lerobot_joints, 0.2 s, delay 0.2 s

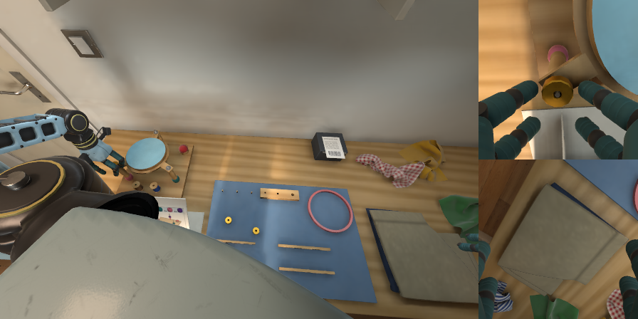R joints 86 94 -89 113 89 -87 -41, 378 -439 282, 0 0 -100, 50 87 0, 112, tips 19 -66 131, 19 66 131, -19 66 131, -19 -66 131. L joints 80 117 -114 98 90 -62 90, 179 601 139, -8 -3 -100, 36 -93 0, 33, tips 19 24 131, 19 -25 131, -19 -24 131, -19 24 131. Torso joints 808. Base. Head 29 57. Camera 112 34 715, 47 26 -84, 48 -88 0
{"right_j1.pos": 86.0, "right_j2.pos": 94.0, "right_j3.pos": -88.7, "right_j4.pos": 112.8, "right_j5.pos": 89.3, "right_j6.pos": -87.1, "right_j7.pos": -41.4, "right_grip.pos": 100, "right_thumb_x.pos": 18.6, "right_thumb_y.pos": -65.9, "right_thumb_z.pos": 131.1, "right_index_x.pos": 18.6, "right_index_y.pos": 65.7, "right_index_z.pos": 131.2, "right_middle_x.pos": -18.6, "right_middle_y.pos": 65.7, "right_middle_z.pos": 131.2, "right_ring_x.pos": -18.6, "right_ring_y.pos": -65.7, "right_ring_z.pos": 131.2, "left_j1.pos": 80.3, "left_j2.pos": 117.3, "left_j3.pos": -113.8, "left_j4.pos": 97.8, "left_j5.pos": 90.2, "left_j6.pos": -62.4, "left_j7.pos": 90.3, "left_grip.pos": 30, "left_thumb_x.pos": 19.1, "left_thumb_y.pos": 24.4, "left_thumb_z.pos": 130.8, "left_index_x.pos": 18.6, "left_index_y.pos": -24.8, "left_index_z.pos": 131.4, "left_middle_x.pos": -18.6, "left_middle_y.pos": -24.2, "left_middle_z.pos": 131.1, "left_ring_x.pos": -18.6, "left_ring_y.pos": 23.9, "left_ring_z.pos": 131.1, "t1.pos": 808.4, "forward.pos": 0.0, "left.pos": 0.0, "turn_left.pos": 0.0, "pan.pos": 28.6, "tilt.pos": 57.3}

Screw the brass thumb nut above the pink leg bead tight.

{"right_j1.pos": 86.1, "right_j2.pos": 94.0, "right_j3.pos": -88.6, "right_j4.pos": 112.8, "right_j5.pos": 89.4, "right_j6.pos": -87.3, "right_j7.pos": -41.4, "right_grip.pos": 100, "right_thumb_x.pos": 18.6, "right_thumb_y.pos": -65.8, "right_thumb_z.pos": 131.2, "right_index_x.pos": 18.6, "right_index_y.pos": 65.7, "right_index_z.pos": 131.2, "right_middle_x.pos": -18.6, "right_middle_y.pos": 65.7, "right_middle_z.pos": 131.2, "right_ring_x.pos": -18.6, "right_ring_y.pos": -65.7, "right_ring_z.pos": 131.2, "left_j1.pos": 80.2, "left_j2.pos": 117.4, "left_j3.pos": -113.4, "left_j4.pos": 97.9, "left_j5.pos": 90.7, "left_j6.pos": -62.8, "left_j7.pos": 93.6, "left_grip.pos": 29, "left_thumb_x.pos": 19.1, "left_thumb_y.pos": 24.3, "left_thumb_z.pos": 130.9, "left_index_x.pos": 18.6, "left_index_y.pos": -24.7, "left_index_z.pos": 131.5, "left_middle_x.pos": -18.6, "left_middle_y.pos": -24.5, "left_middle_z.pos": 131.2, "left_ring_x.pos": -18.6, "left_ring_y.pos": 24.2, "left_ring_z.pos": 131.2, "t1.pos": 808.0, "forward.pos": 0.0, "left.pos": 0.0, "turn_left.pos": 0.0, "pan.pos": 28.6, "tilt.pos": 57.2}
